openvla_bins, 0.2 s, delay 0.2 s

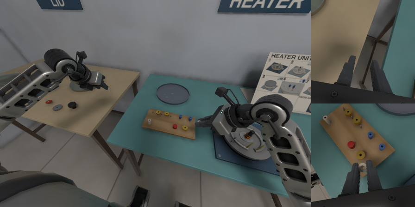R 181 78 422, -42 30 86, 69 -51 52, 14. L -266 -82 516, 8 19 98, 99 9 -9, 30. Base. Head 17 44. Camera 1255, 0 -72 -70

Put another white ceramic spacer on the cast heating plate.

163 132 115 128 138 138 23 128 128 128 128 128 128 70 128 128 128 128 128
